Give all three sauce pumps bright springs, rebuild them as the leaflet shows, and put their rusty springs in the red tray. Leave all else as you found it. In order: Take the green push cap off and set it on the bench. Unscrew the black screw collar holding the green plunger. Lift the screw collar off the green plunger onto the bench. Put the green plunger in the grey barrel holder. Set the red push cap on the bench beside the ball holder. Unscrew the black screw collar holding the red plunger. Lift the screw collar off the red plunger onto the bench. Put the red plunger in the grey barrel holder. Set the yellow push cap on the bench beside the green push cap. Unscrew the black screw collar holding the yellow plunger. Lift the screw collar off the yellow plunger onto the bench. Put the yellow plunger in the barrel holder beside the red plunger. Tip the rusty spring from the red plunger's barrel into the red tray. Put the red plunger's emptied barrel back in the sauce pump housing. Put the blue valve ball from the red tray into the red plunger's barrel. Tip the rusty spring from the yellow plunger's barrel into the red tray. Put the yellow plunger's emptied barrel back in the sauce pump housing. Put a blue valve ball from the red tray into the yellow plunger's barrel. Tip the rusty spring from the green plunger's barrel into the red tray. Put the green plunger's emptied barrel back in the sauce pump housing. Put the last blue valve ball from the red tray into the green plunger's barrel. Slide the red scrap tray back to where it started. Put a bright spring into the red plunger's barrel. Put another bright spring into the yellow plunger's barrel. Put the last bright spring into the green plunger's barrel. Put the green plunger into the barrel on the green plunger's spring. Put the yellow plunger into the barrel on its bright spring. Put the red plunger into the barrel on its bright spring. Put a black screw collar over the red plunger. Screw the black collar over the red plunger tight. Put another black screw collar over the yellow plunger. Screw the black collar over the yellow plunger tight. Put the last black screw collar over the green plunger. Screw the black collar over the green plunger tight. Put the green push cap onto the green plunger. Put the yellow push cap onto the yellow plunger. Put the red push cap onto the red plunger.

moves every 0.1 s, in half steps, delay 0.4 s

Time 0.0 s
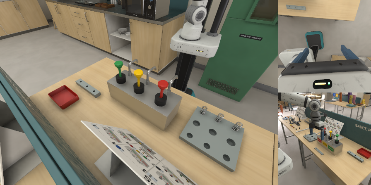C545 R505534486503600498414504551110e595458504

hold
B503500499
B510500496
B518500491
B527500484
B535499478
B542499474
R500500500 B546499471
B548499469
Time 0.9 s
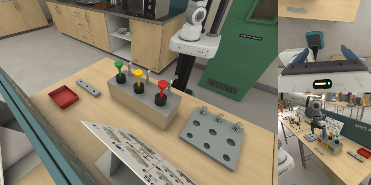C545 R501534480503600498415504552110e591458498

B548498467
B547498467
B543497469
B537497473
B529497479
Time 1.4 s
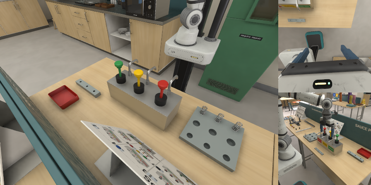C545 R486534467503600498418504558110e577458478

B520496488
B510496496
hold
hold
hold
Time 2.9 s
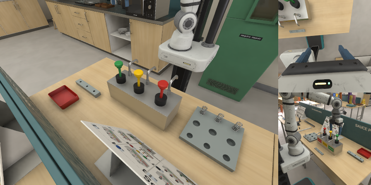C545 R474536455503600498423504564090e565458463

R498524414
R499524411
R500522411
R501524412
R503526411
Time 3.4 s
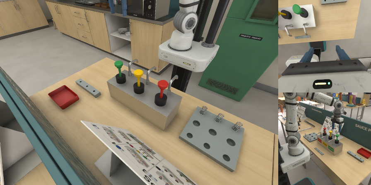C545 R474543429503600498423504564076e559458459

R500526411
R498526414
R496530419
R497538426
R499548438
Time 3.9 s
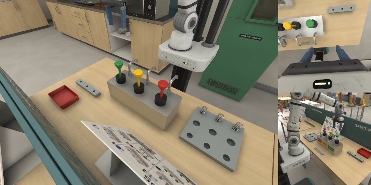C545 R474550405503600498423503564076e550461451

R500558451
R503564465
R504564476
R503552487
R501534497
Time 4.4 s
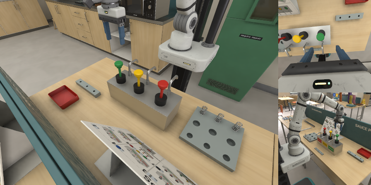C545 R474561387503600498423504564076e541465440

R500516500
hold
hold
hold
R503516496
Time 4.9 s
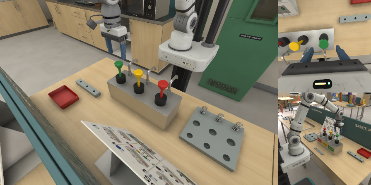C545 R474573383503600497423504564076e537468435

R504534494
R503542496
R502540499
R502534499
R500528500
R500516500
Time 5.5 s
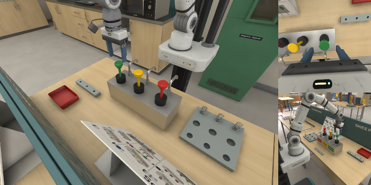C545 R474578382503600497423504564076e535470433

hold
hold
R500500500500500500460
R500500500500500500460
R500500500500500500460
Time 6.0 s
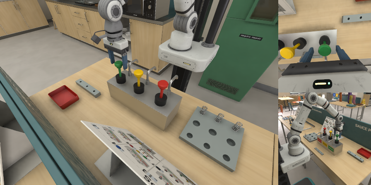C545 R475586382503600497423504564076e532471431

R500498500500500500460
R500498500500500500460
R500500500500500500460
R501500502500500500460
R500500500500500500490
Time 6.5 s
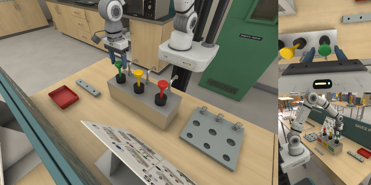C545 R475585382503600497423504564062e532471431

R500500500500500500490
R500500500500500500490
hold
hold
hold
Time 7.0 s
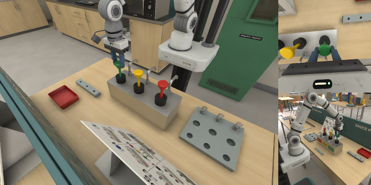C545 R475585382503600497423504564041e532471431

hold
R500496500
R500492500
R501490502
R501490502
R500490500
R500490500
R500490500
R500490500
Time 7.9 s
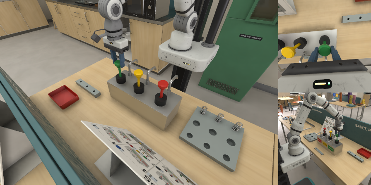C545 R475584383503600497423504564040e533471432

R500490500
R501490502
hold
hold
hold
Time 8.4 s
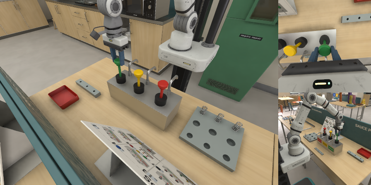C545 R475582382503600497423504564040e534470432

R500494500
R501490502
R501488502
R500490500
R500490500
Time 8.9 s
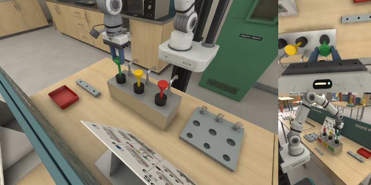C545 R475580383503600497423504564040e535470433

R500490500
R498488501
R498488501
R501484502
R503488501
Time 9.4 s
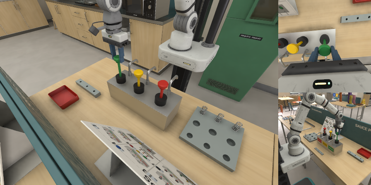C545 R475577383503600497423504564040e536469434

R500490500
R500490500
R500490500
R500492500
R500496500
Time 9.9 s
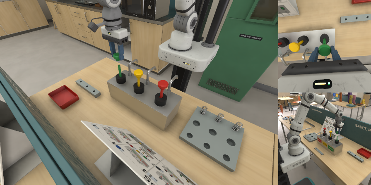C545 R475575383503600497423504564040e536468434

R500498500
hold
hold
R495500516
R486500536
R478500560
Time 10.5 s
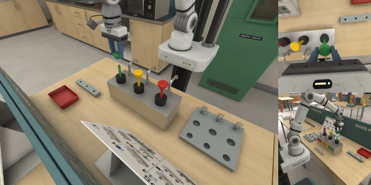C545 R475573383503600497423504564040e537468435

R475498577
R474498587
R473502589
R473508585
R475514575
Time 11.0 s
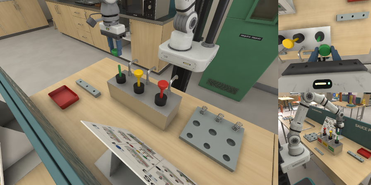C545 R471573392503600497423504564040e537467438

R478524569
R482532563
R484542553
R489552546
R492560538
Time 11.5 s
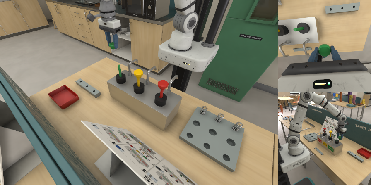C545 R464576416503600497423504564040e535466448

R492568529
R492578520
R496586511
R499592507
R501594506
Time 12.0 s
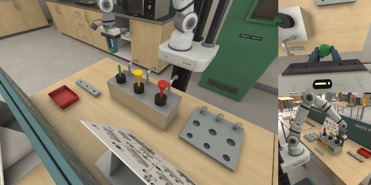C545 R460591428503600497423504564040e526469449

R501594506
R502592504
R501584502
R499574503
R497554504
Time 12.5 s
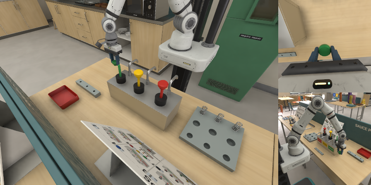C545 R460613430503600497423504564040e514477446

R499534503
R501522502
R503520501
R500518500
R500516500
